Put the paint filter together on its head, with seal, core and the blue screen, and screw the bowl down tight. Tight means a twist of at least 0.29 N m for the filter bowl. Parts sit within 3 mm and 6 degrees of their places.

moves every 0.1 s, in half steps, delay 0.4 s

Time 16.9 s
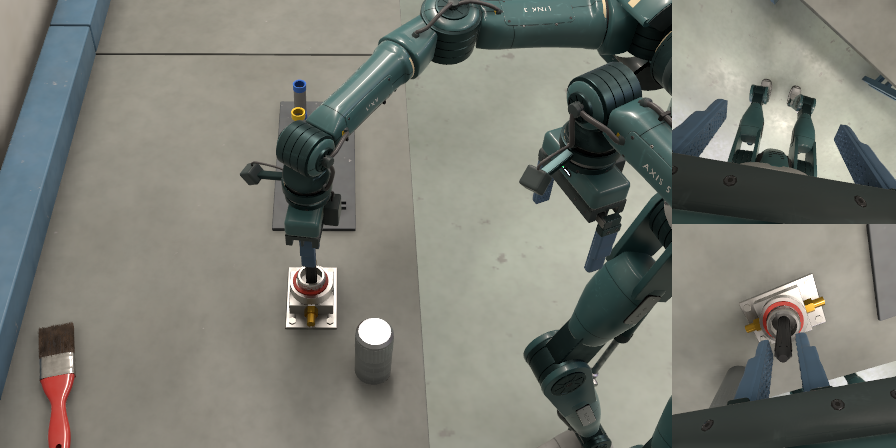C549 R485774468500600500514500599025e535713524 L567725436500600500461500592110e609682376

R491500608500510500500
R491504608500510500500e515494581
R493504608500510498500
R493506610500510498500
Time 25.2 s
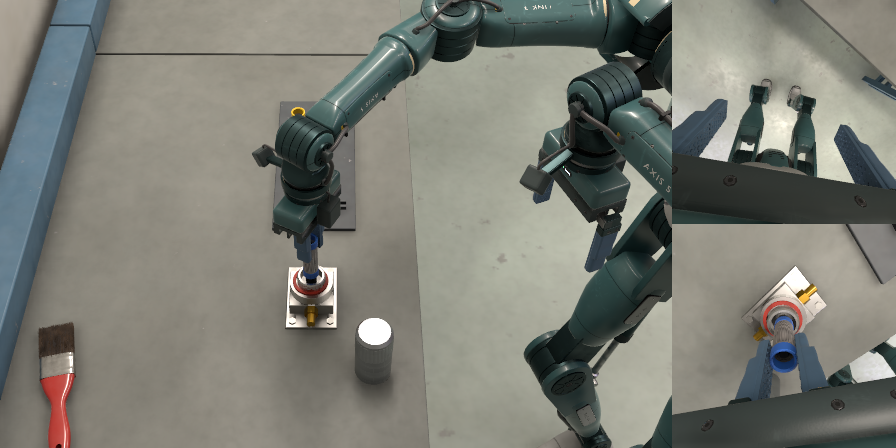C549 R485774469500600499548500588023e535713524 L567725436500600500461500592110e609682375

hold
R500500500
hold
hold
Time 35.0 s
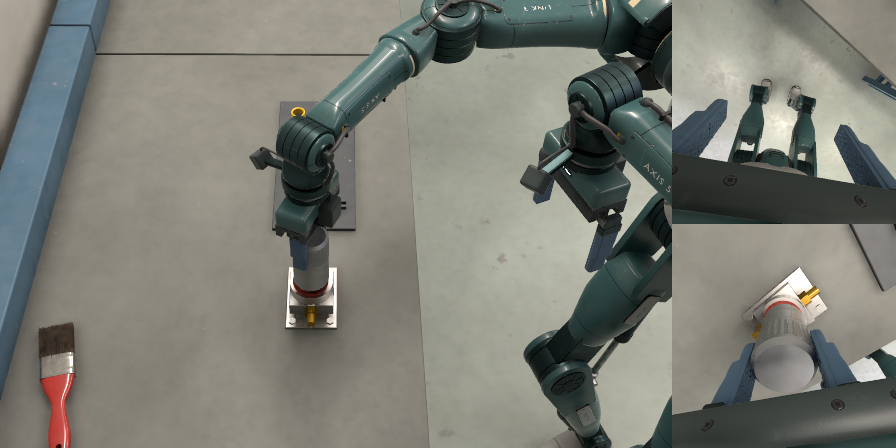C549 R485773468500600499552501586053e535714524 L567725436500600500461500592110e609682375

R500502500504618499500
R500502500502620498500
R498502500502618498500
R498502500502620498500
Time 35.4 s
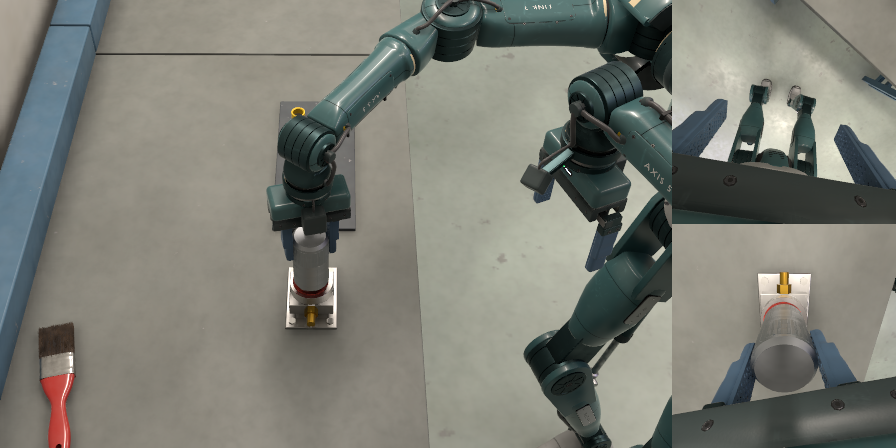C549 R485773469499600499599501513053e535713525 L567725436500600500461500592110e609682376

R498502500502620498500
R498502500502618498500
R498502500502620500500
R498502500502620500500
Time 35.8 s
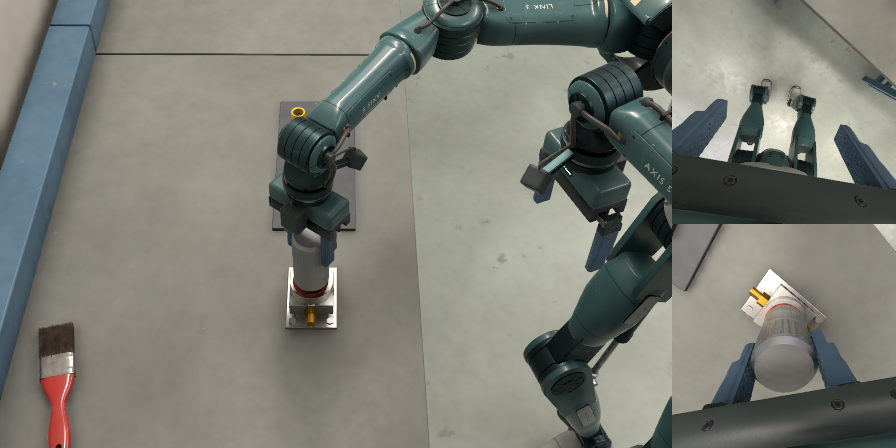C549 R485773469500600500572501431053e535712524 L567725436500600500461500592110e609682376

R498502500504618501500
R498502502504618499500
R498502502504618499500
R498502502504620499500e500492490
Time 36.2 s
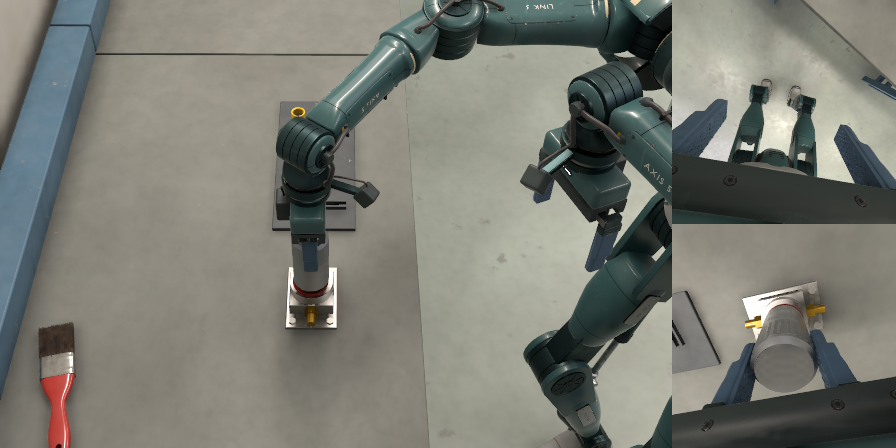C549 R485773468501600500490500400053e535711524 L567725436500600500461500592110e609682376

R498502502505618497500
R500502502505618497500
R500502502505610497500
R500502502503570496500
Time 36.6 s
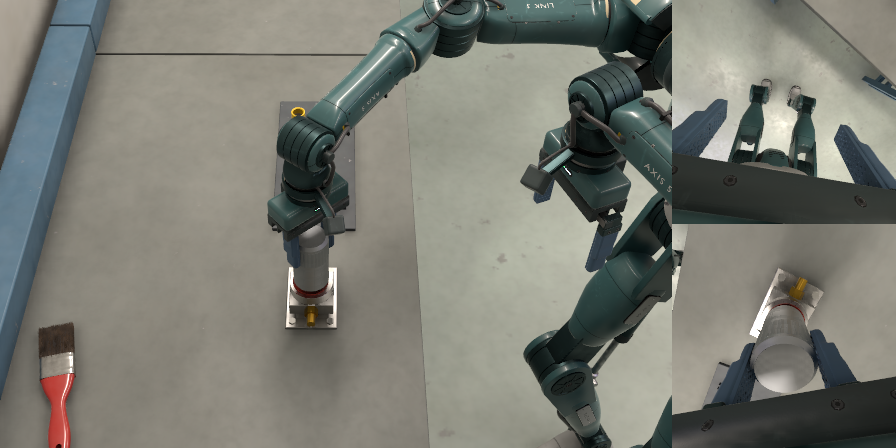C549 R485773468500600498416499445053e535711524 L567725436500600500461500592110e609682376

R500502502503526496500
hold
hold
R500500500500500500500
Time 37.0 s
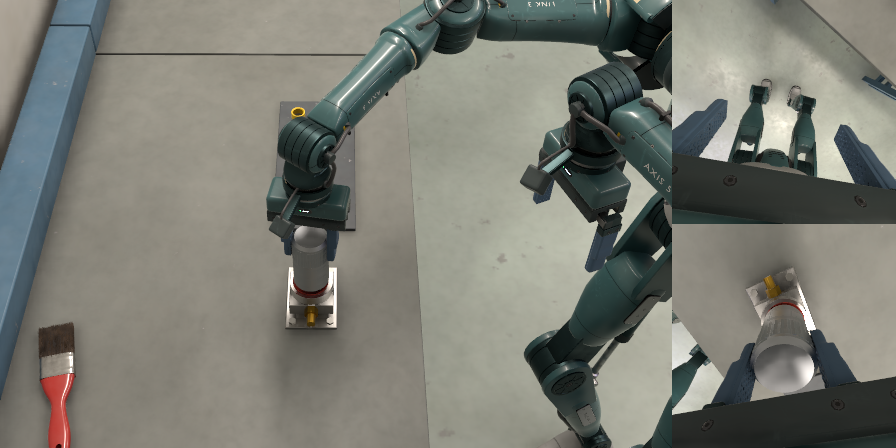C549 R485773468499600499403499523053e535709524 L567725436500600500461500592110e609682375

hold
hold
hold
R500502500501454496511
R500504502499406496500
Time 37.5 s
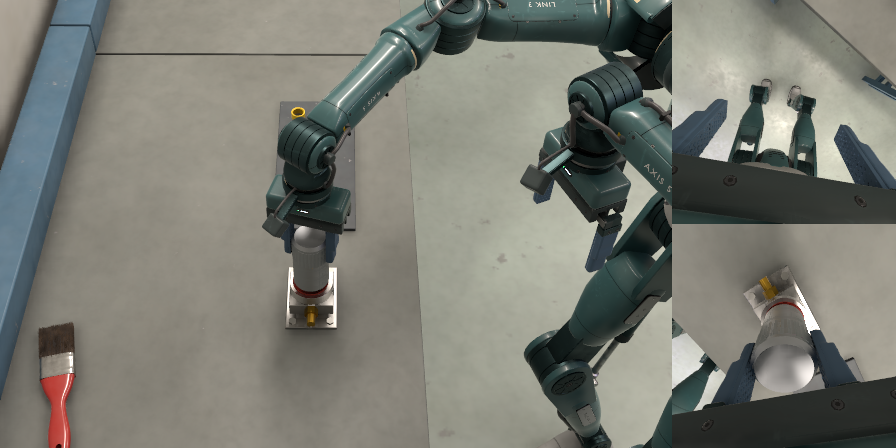C549 R485773468499600500404499528053e535709523 L567725436500600500461500592110e609682375

R500504502499388496500
R500500500498388498500
R502500500498388500500
R502500500498388500500
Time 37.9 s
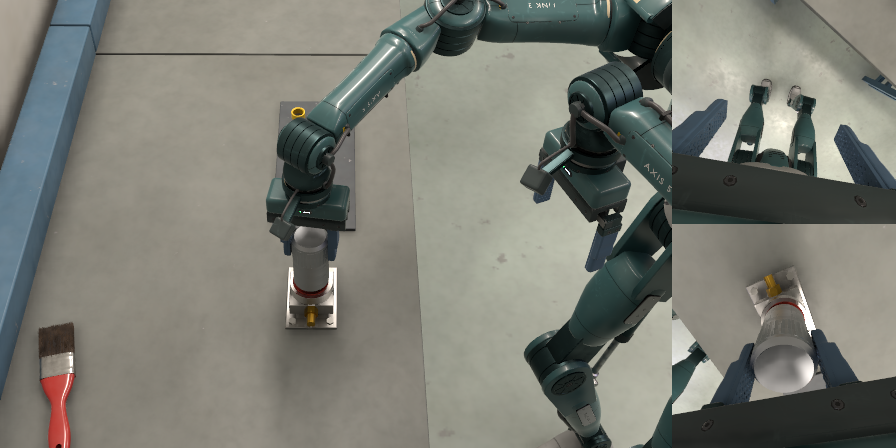C549 R485774468500600500400500505059e535709523 L567725436500600500461500592110e609682375

R500500500498388500500
R498500500498388500500
R500500500498388500500
R500500500498388500500
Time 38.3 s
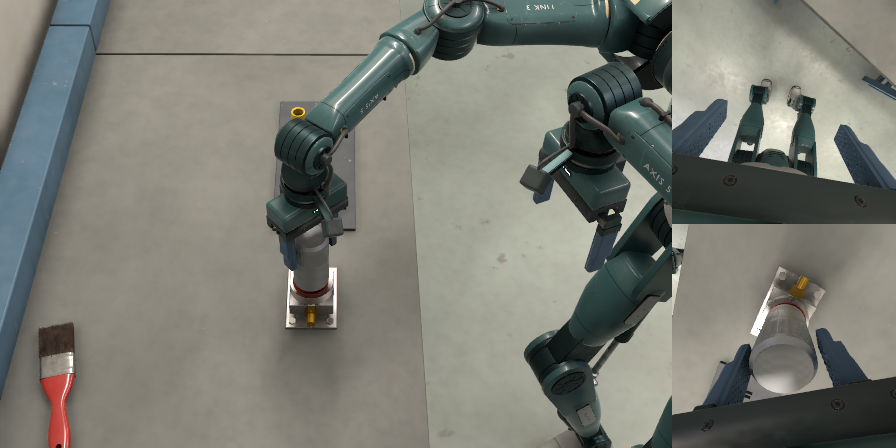C549 R485774469501600500430501429064e535711523 L567725436500600500461500592110e609682375

R500500500498388500500
R500500500498388500500
R500500500498388500500
R498500500498390500500
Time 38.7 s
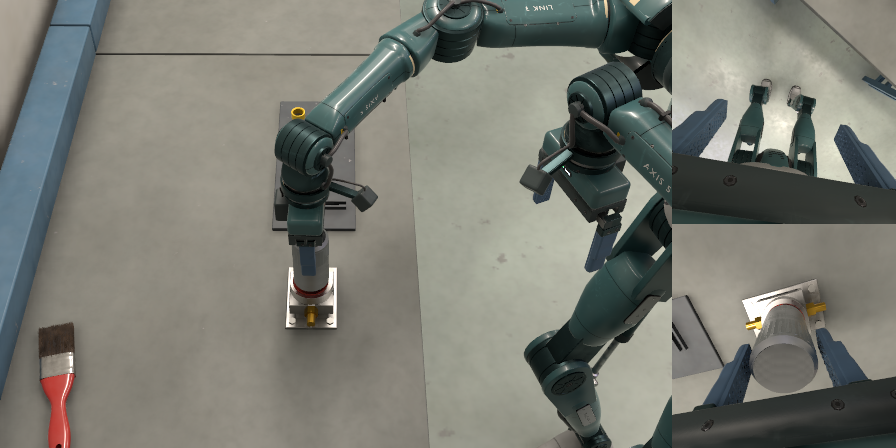C549 R485774468501600501507501400064e535712523 L567725436500600500461500592110e609682375

R500500500498388500500
R500500500498386500500
R500500500498388500500
R500500500498388500500e498496498
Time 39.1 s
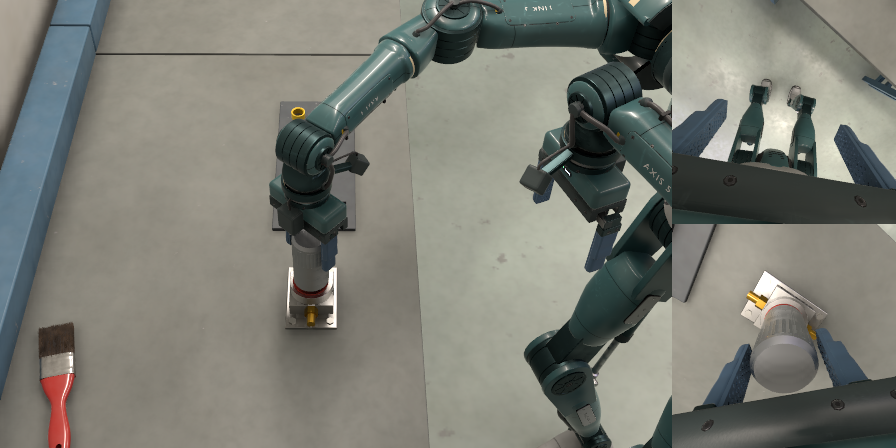C549 R485774468500600501579500439064e535713523 L567725436500600500461500592110e609682375

R500500500498390500500
R500498498498388500500
R500500500498388500500
R500502500498388500500
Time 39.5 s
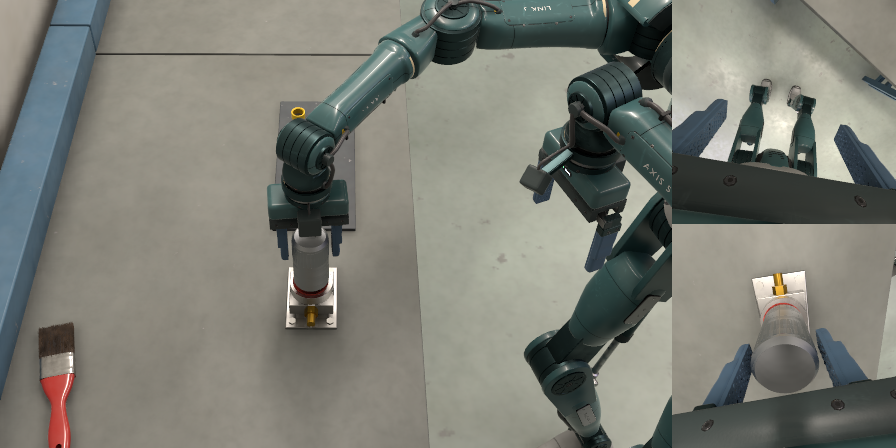C549 R485774469500600500598500520064e535714524 L567725436500600500461500592110e609682375

R500500500500388500500
R500500500500388500500
R500500500498388500500
R500500500498394498483
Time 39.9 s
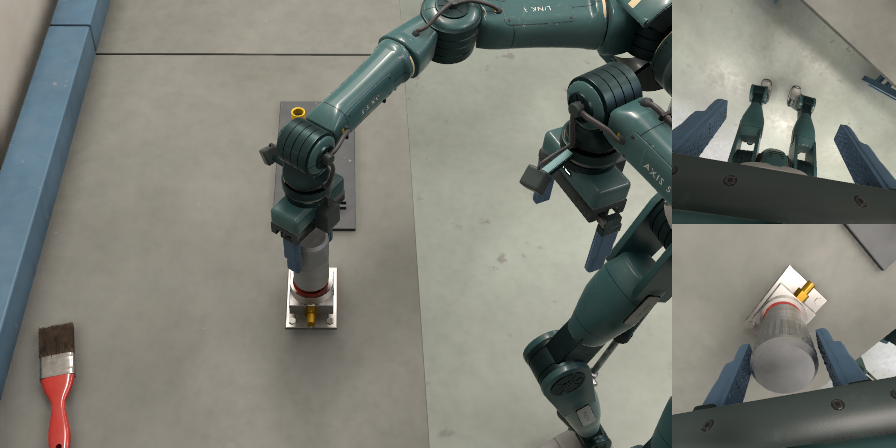C549 R485774469500600500551500586064e535714524 L567725436500600500461500592110e609682376

R500500500500422500500
R500500500500456500500
R500500500500480500500
hold
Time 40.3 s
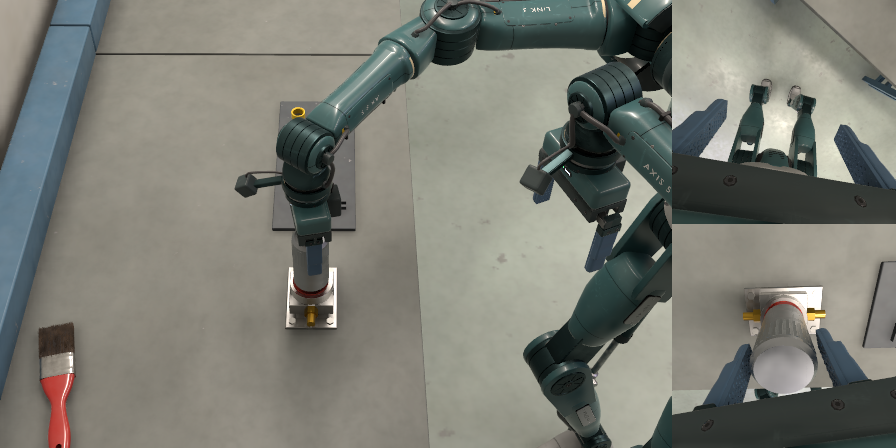C549 R485774469500600499469501595064e535714525 L567725436500600500461500592110e609682376

R500500500500500500492
hold
hold
hold
